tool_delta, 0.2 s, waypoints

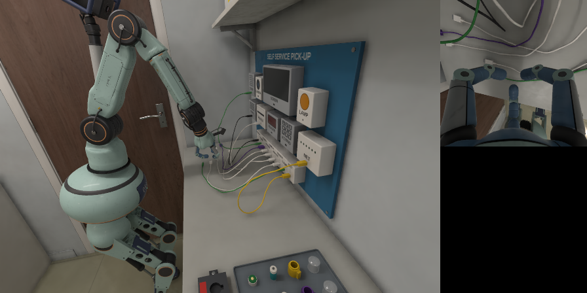R -81 435 854, 18 93 32, -32 37 -87, 27, tips 0 -22 133, 18 11 133, -19 11 133. Base. Camera 539, -4 42 91, 100 9 0

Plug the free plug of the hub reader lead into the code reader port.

R469491534499489486500t500500500i500500500m500500500 B500500500
